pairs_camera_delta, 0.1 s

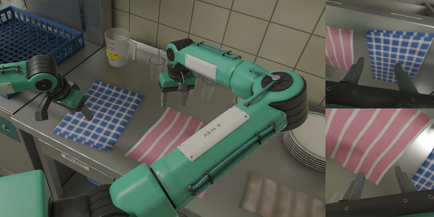R 38 -20 1009, -9 72 69, -96 12 -26, 62. L -259 14 912, 23 50 84, -86 -29 41, 62. Camera 831, 9 -72 -69

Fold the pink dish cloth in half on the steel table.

R: position x=+0 y=-5 z=+22 rotation rx=+0.4 ry=+0.1 rz=+0.0 grip=-6 | L: position x=+23 y=+18 z=+9 rotation rx=+3.1 ry=+7.5 rz=+3.5 grip=-6
